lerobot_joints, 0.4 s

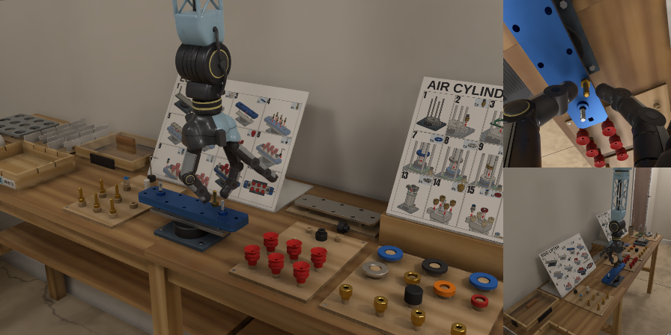R joints 3 71 -2 105 3 0 23, 627 -53 891, 5 -3 -100, 86 -50 6, 22, tips 0 -24 176, 30 124 157, 0 21 178, -30 124 158. Torso joints 867. Base. Camera -279 -722 1381, 79 50 -36, 53 -85 -1
{"j1.pos": 3.2, "j2.pos": 71.5, "j3.pos": -1.6, "j4.pos": 105.4, "j5.pos": 3.1, "j6.pos": 0.3, "j7.pos": 23.2, "grip.pos": 14, "thumb_x.pos": 0.0, "thumb_y.pos": -23.9, "thumb_z.pos": 175.7, "index_x.pos": 30.3, "index_y.pos": 124.1, "index_z.pos": 157.1, "middle_x.pos": 0.0, "middle_y.pos": 21.2, "middle_z.pos": 178.2, "ring_x.pos": -30.3, "ring_y.pos": 124.0, "ring_z.pos": 157.7, "t1.pos": 867.2, "forward.pos": 0.0, "left.pos": 0.0, "turn_left.pos": 0.0}

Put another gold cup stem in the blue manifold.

{"j1.pos": 3.2, "j2.pos": 69.2, "j3.pos": -1.6, "j4.pos": 107.2, "j5.pos": 3.1, "j6.pos": 0.7, "j7.pos": 23.1, "grip.pos": 14, "thumb_x.pos": 0.0, "thumb_y.pos": -24.0, "thumb_z.pos": 175.6, "index_x.pos": 30.3, "index_y.pos": 123.7, "index_z.pos": 157.6, "middle_x.pos": 0.0, "middle_y.pos": 21.3, "middle_z.pos": 178.1, "ring_x.pos": -30.3, "ring_y.pos": 124.8, "ring_z.pos": 157.2, "t1.pos": 867.3, "forward.pos": 0.0, "left.pos": 0.0, "turn_left.pos": 0.0}
